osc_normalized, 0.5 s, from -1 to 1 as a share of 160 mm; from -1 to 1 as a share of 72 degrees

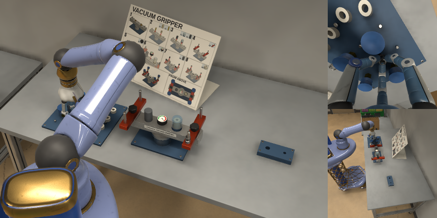R 514 0 35, 0 0 -100, 20 98 0, 12, tips 0 -14 146, 13 7 146, -12 7 146. Base. Camera -682 -165 1145, 72 -10 -68, -13 -99 1

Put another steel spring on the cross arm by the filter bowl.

[-0.006, -0.007, 0.226, 0.000, 0.000, 0.000, 1.00, 0.000, 0.000, 0.000, 0.000, 0.000, 0.000, 0.000, 0.000, 0.000, 0.000, 0.000, 0.000]
